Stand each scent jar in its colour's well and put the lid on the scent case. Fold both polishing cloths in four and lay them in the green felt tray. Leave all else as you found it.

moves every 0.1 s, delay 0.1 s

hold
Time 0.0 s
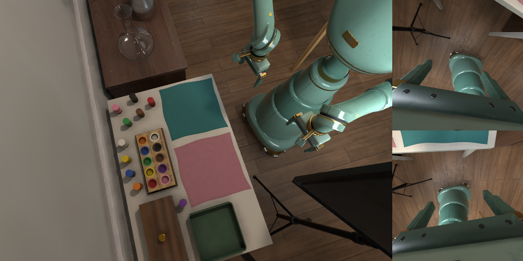C574 R557697367500600500455500589110e553604428 L600698300500600500454500589110e666653327

Le502500495
Le505501487
Le506501483
hold
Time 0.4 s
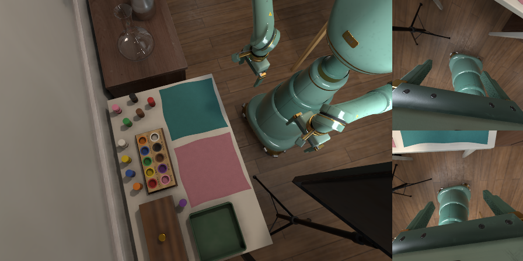C574 R557697367500600500455500589110e553604428 L600698300500600500454500589110e668653323

hold
hold
hold
B502500496
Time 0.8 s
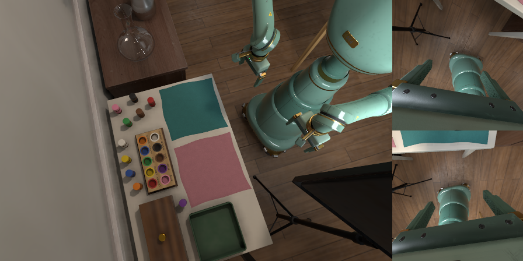C574 R557697367500600500455500589110e553604428 L600698300500600500454500589110e668653322

B505501489
B508501482
B511501476
B514501470
